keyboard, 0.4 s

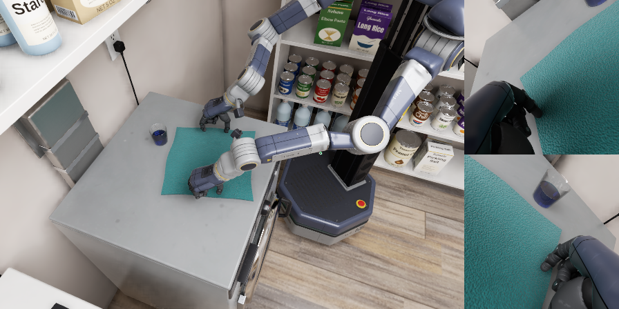R -62 828 760, -1 100 0, -100 -1 7, 41, tips 16 9 125, 15 86 125, 6 43 74, -10 40 66, -22 39 60. L -82 828 509, 0 100 0, 100 0 -7, 41, tips 15 -9 124, 15 -85 125, 6 -44 74, -10 -40 66, -22 -39 60. Camera 845, 0 79 62, 100 0 0

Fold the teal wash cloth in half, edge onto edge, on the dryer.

R> a1 x4 thumb -1 6 0 index 0 -4 0 L> x4 thumb 0 -5 0 index 1 5 1
